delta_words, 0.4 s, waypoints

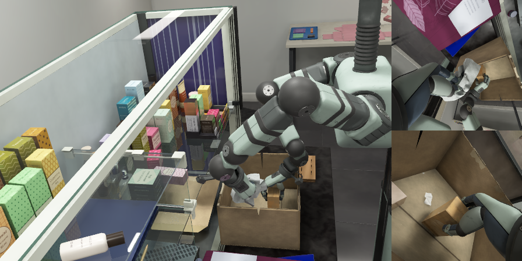R 196 992 1255, -1 100 -5, -98 0 18, 41, tips 13 11 105, 18 64 106, 4 65 105, -11 64 102. L 67 734 1013, 16 36 92, -48 -79 39, 0, tips 8 -39 103, 18 -39 104, 3 -46 109, -10 -38 102. Base. Camera 1093, -5 46 88, 99 11 0

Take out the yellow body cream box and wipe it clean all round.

R left 1 up 6 away 1 close 17t502533491i499480495m500489498r500496499 L tipaway 0t508475486i498515492m502517491r500500500 B500500500
